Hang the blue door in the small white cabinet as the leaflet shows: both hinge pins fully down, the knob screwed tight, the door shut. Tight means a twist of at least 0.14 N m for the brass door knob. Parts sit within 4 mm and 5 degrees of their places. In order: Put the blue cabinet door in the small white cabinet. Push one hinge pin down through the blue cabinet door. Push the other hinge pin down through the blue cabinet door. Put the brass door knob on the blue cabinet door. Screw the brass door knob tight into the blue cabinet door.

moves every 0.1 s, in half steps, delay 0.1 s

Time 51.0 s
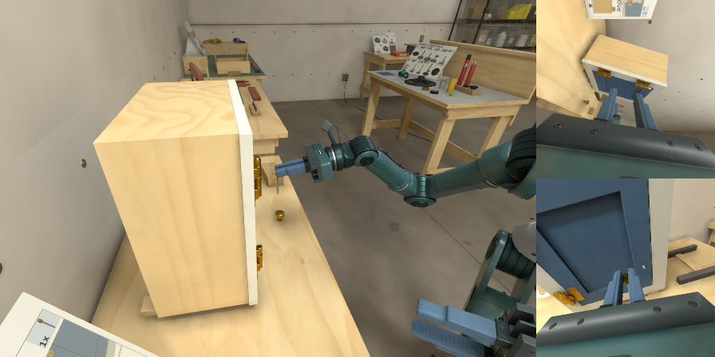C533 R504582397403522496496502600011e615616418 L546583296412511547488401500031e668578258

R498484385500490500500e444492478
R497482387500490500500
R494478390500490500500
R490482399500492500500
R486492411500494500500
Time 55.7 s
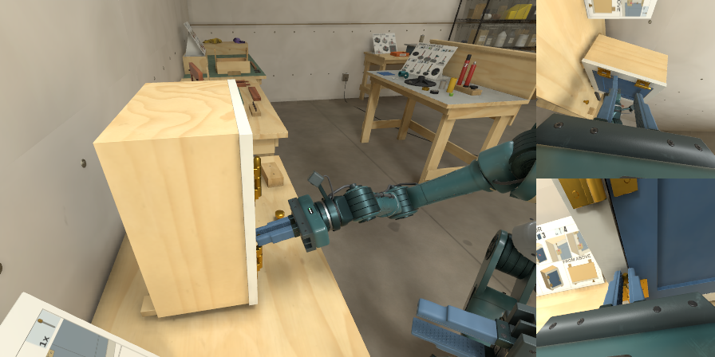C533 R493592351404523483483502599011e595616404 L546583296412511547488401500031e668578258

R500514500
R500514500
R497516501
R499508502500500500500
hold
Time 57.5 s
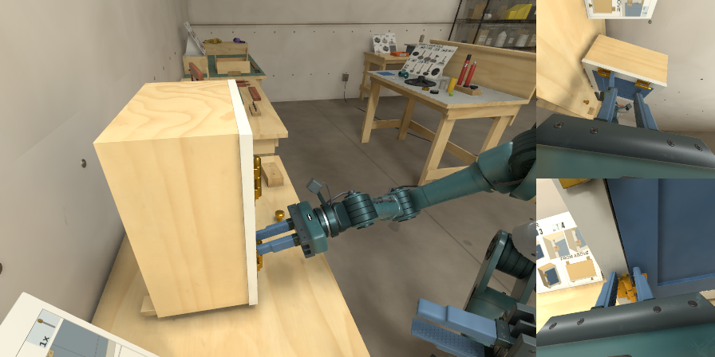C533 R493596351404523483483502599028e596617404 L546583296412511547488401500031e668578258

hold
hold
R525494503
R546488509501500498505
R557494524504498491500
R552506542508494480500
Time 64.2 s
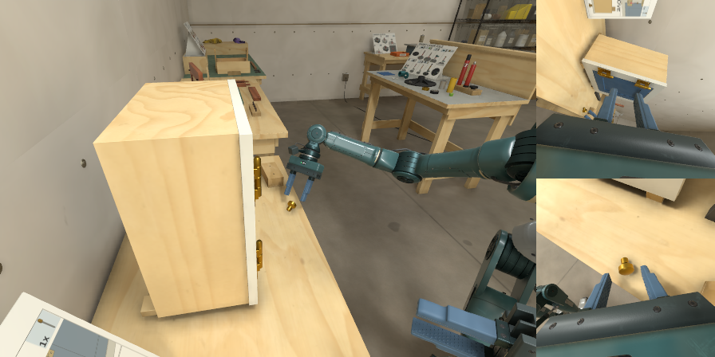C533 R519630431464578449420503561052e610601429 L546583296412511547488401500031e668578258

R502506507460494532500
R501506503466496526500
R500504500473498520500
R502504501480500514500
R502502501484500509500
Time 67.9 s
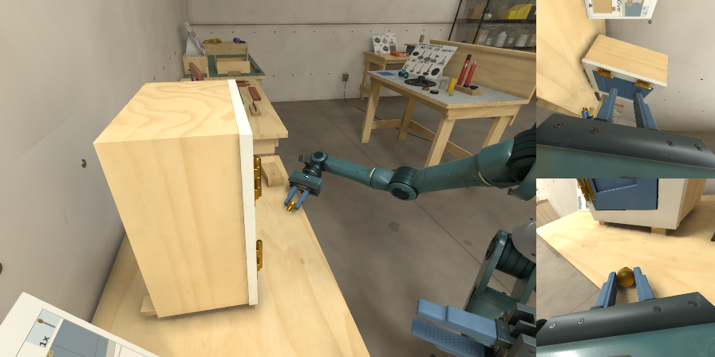C533 R517634427447533422418501557029e605610420 L546583296412511547488401500031e668578258

hold
hold
hold
R500476500
R500452500
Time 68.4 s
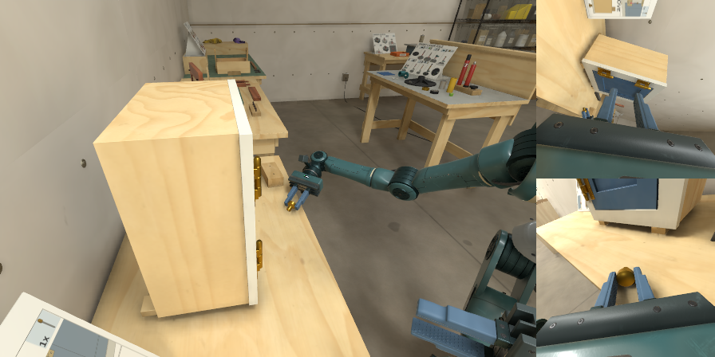C533 R517634427447533422418502557029e605610420 L546583296412511547488401500031e668578258

R498436495501504503500
R491432490500508504500
R477438482501518513500e524524488
R463446475505530521500
R456454470504538527500
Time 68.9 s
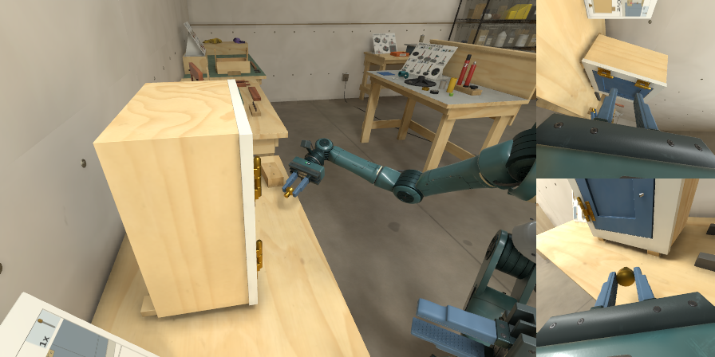C533 R513617425437531429424495565029e609612420 L546583296412511547488401500031e668578258

R452456468504540529500
R452458468504540529500
R455456467505542530500
R458458471506540528500
R461462474505536526500
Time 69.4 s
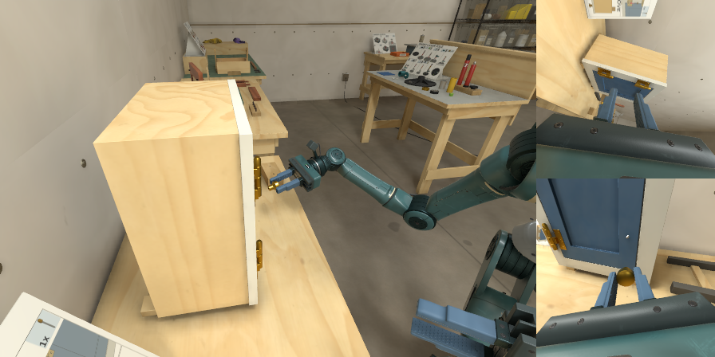C533 R502605417410513459457475587029e614625405 L546583296412511547488401500031e668578258

R468468477503528520500
R474476479502522516500
R476482484502516511500
R477488487502512507500
R478490489502508505500
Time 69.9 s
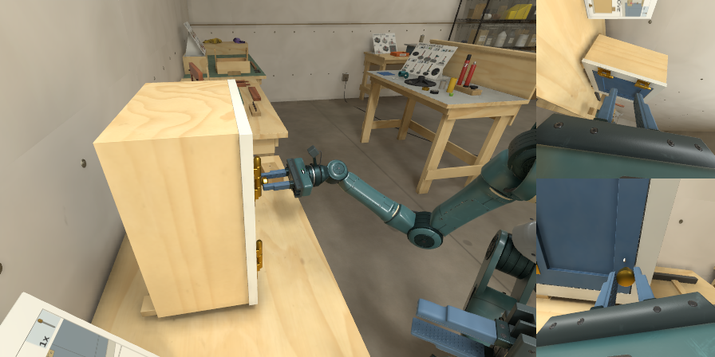C533 R495598412402500480481468593029e612630392 L546583296412511547488401500031e668578258

R482494491
R487496495
R491498494
hold
hold
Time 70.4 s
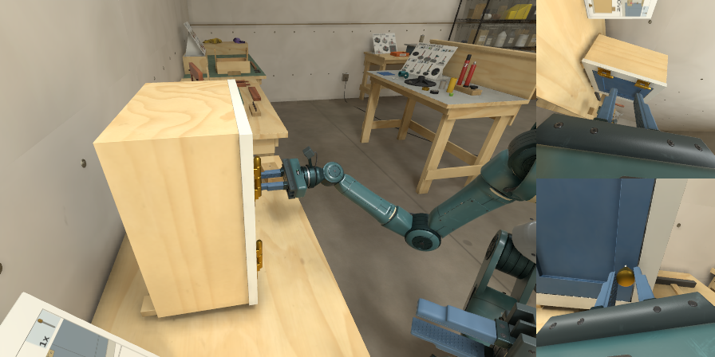C533 R491597410402498482484467593029e609630390 L546583296412511547488401500031e668578258

hold
hold
hold
R500502500
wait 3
R498498499
R494498500
R492496499
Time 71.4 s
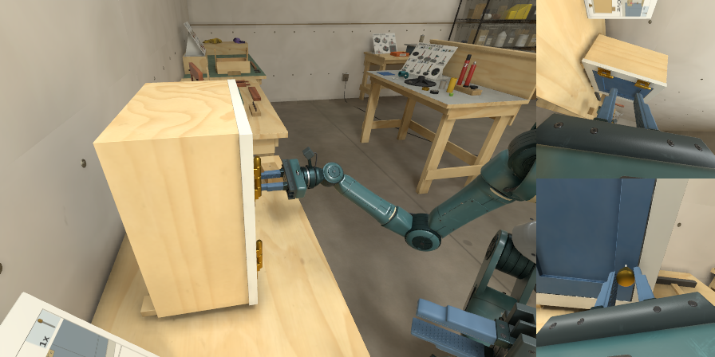C533 R491597410402498482484467593029e609630390 L546583296412511547488401500031e668578258

R493496497
R493496497
R490498498
R490498498
R500500500
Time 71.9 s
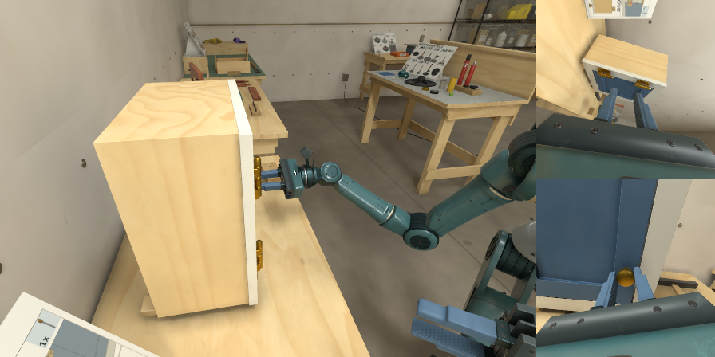C533 R489596409402499482484467593029e608629390 L546583296412511547488401500031e668578258

hold
hold
hold
R500498500
hold
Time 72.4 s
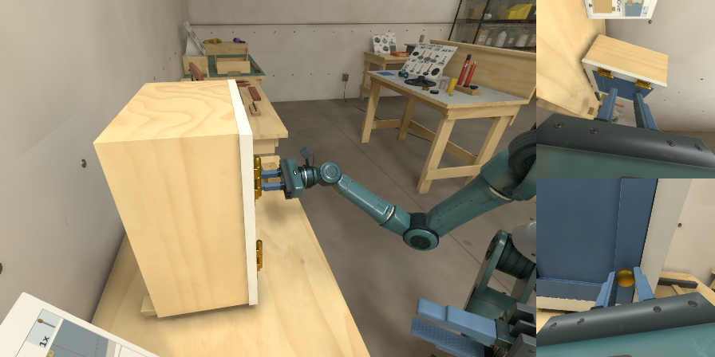C533 R489596409402498483484467593029e608629390 L546583296412511547488401500031e668578258

hold
hold
R498498499
R496496499
hold
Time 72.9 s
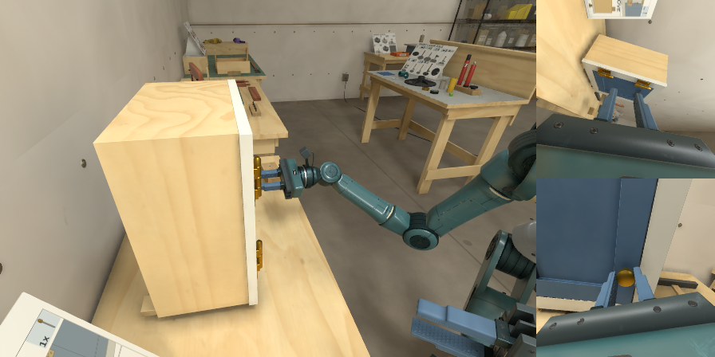C533 R489596409402499482484467593029e607629390 L546583296412511547488401500031e668578258

R497496501
hold
R497498503
R497500503
R499502502
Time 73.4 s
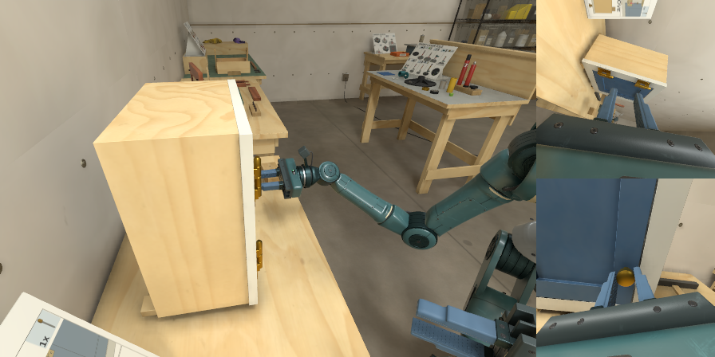C533 R488596409402499482483467593029e607629390 L546583296412511547488401500031e668578258

R500502500
R499502497
R498500495
hold
R499496497
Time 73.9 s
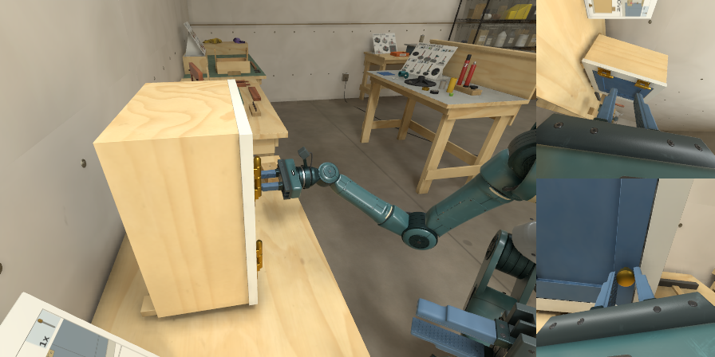C533 R488596409402498483484467593029e607629390 L546583296412511547488401500031e668578258

R498496499
R496494500
hold
R497496503
R499498504
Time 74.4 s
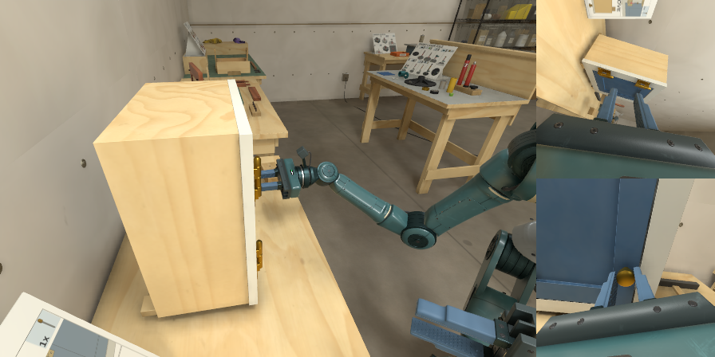C533 R487596409402499482484467593029e606629390 L546583296412511547488401500031e668578258

R499500504
R497502501
R498502499
R499502497
R500502496
R498498495
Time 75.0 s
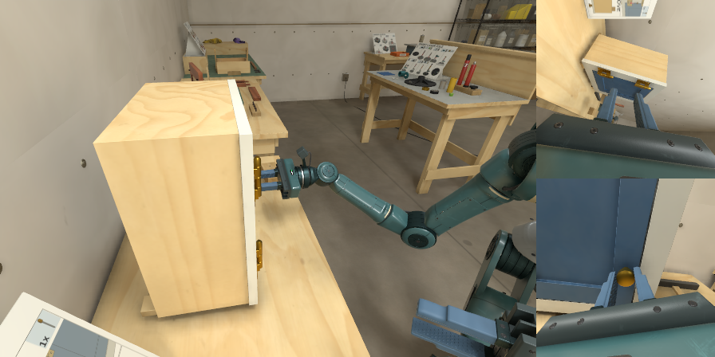C533 R487596409402498482484467593029e606629390 L546583296412511547488401500031e668578258

hold
R499498497
R498498499
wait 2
R498498499497500501506
R496498499467500496500
R496498499432500488500
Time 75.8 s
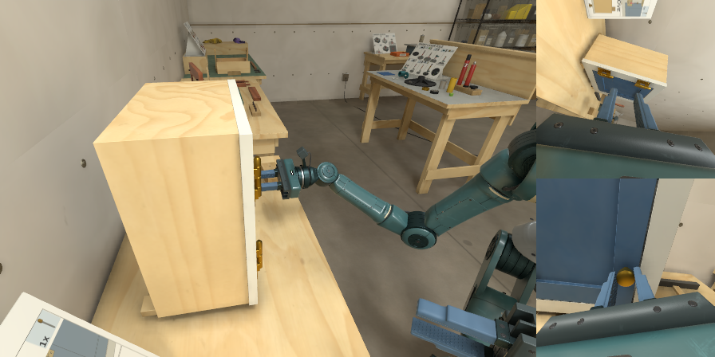C533 R487597409402498482484470594029e606629390 L546583296412511547488401500031e668578258

R498498499410502484500
R498498499405502484500
R497498497405500484500
R497498497403500484500
R497498497403500484500
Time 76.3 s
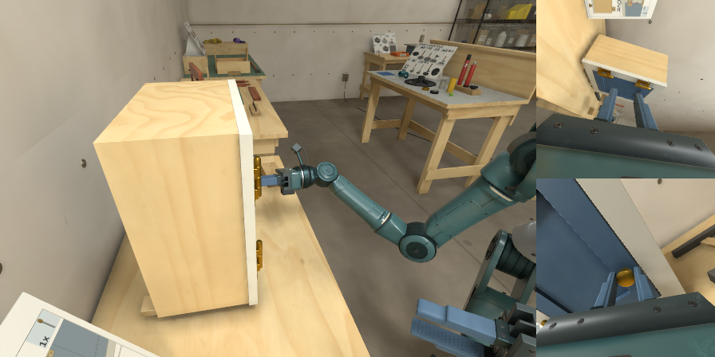C533 R487599411401499484486549586029e600628379 L546583296412511547488401500031e668578258

R499498497403500484500
R497498497405500484500
R497496497405500484500
R497496497403500484500
R498496495403500486500
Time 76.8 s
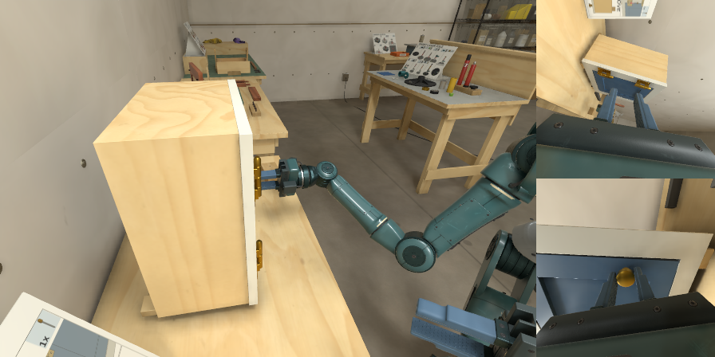C533 R487602411401501485499599517029e592624367 L546583296412511547488401500031e668578258

R498496495403500486500
R498496495403500484500
R498496495405500484500
R497494497405500484500
R497494497411500487500
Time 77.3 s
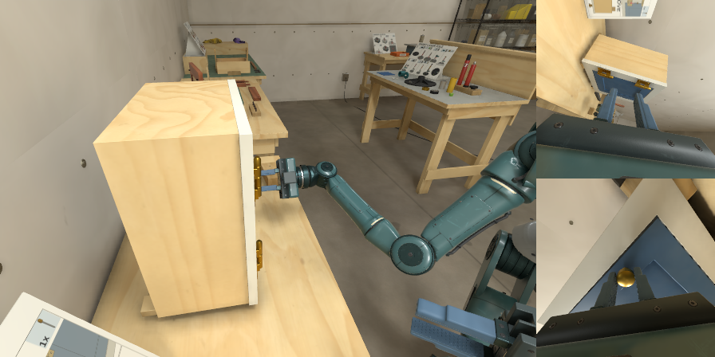C533 R487604408401503485512576436029e583616356 L546583296412511547488401500031e668578258

R497496497441500492500
R497496497
hold
hold
R500500500500500500500
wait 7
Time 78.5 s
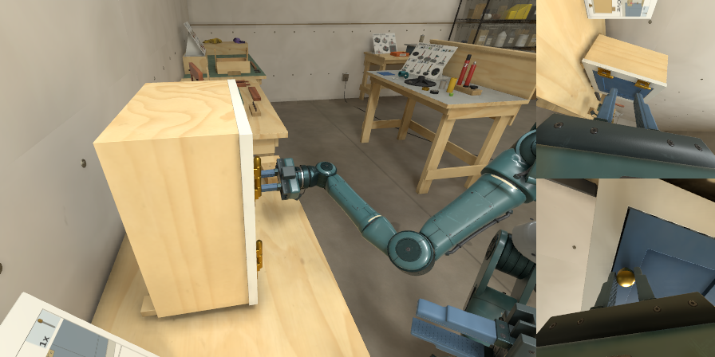C533 R488604407401503484516549414029e579611352 L546583296412511547488401500031e668578258

R498496499546498509514
R496494499590498518508
R499498497608500521500
R501498498610500520500
R501500498610500520500
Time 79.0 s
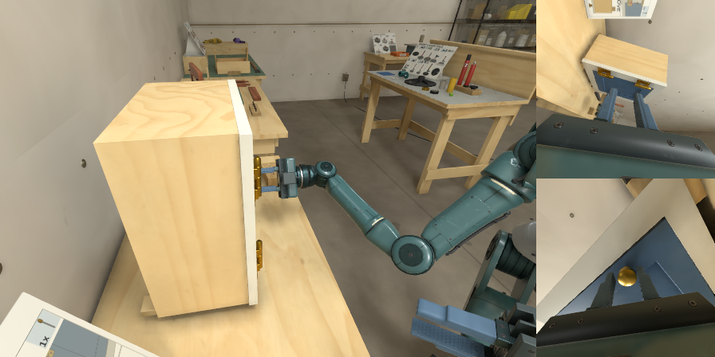C533 R487603409401502485508591459037e584617358 L546583296412511547488401500031e668578258

R498500499610500520500e538532547
R500500500610498520500
R502500501610498520500
R502500501610500520500
R501500498610500521500e533516552
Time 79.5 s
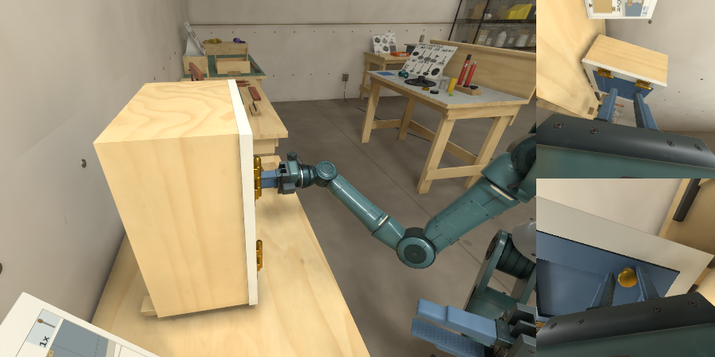C533 R486600411401500485491582557037e595626372 L546583296412511547488401500031e668578258

R501500498610498521500
R500502500610500520500
R499500502610500520500
R499500502610500520500
R501500503610500520500e529490563
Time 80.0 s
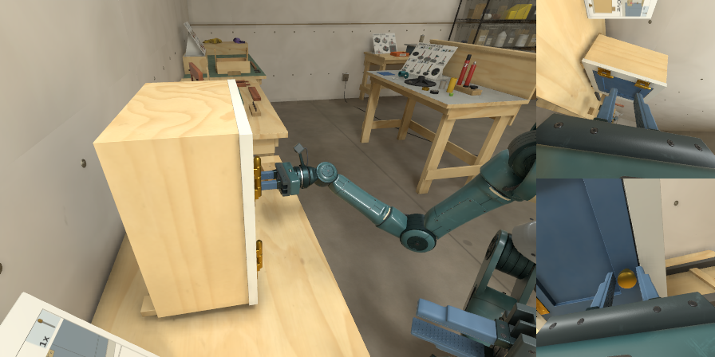C533 R486596410401498483483492598037e604629387 L546583296412511547488401500031e668578258

R502500501610500520500
R502500501610498520500
R500502500610498520500
R500500500610500520500
R500500500596500518489e516472553
